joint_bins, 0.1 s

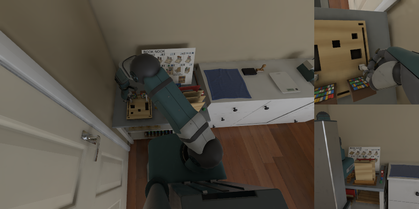R joints -39 57 85 32 -91, 523 327 868, 45 -41 -79, -46 65 -60, 0, tips 19 63 114, 23 73 100, 4 76 105. Torso joints 718. Base. Head -3 61. Camera 5 170 1651, 48 -3 -88, -6 -100 0

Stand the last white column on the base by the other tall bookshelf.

128 128 128 128 128 0 128 128 128 128 128 128 128 128 128 128 128 128 128 128 128
